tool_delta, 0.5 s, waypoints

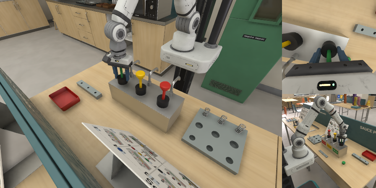R -106 395 533, 0 100 0, -94 0 35, 53. Base. Camera 556, -1 70 72, 100 2 0

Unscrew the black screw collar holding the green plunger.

R498500490500500500490 B500500500
